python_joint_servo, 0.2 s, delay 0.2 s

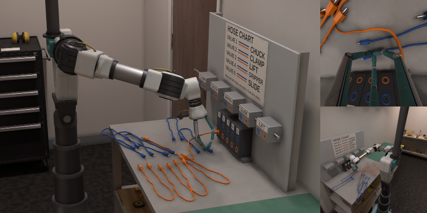R joints 77 30 -105 97 60 -78 31, 616 -138 15, 19 -20 -96, 72 70 0, 1, tips 0 -9 202, 4 1 198, -5 5 198. Torso joints 457. Base. Camera -233 -2191 1025, 28 90 -34, 96 -29 1
arm.servo_j([1.342, 0.521, -1.837, 1.696, 1.048, -1.366, 0.545])
arm.gripper.move(0.001)
arm.move_thumb(0.000, -0.009, 0.202)
arm.move_index(0.004, 0.001, 0.198)
arm.move_middle(-0.005, 0.005, 0.198)
torso.move(0.457)
base.move(0.000, 0.000, 0.000)

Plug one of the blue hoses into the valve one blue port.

arm.servo_j([1.340, 0.523, -1.838, 1.694, 1.047, -1.363, 0.543])
arm.gripper.move(0.009)
arm.move_thumb(0.000, -0.021, 0.200)
arm.move_index(0.005, 0.004, 0.199)
arm.move_middle(-0.006, 0.004, 0.199)
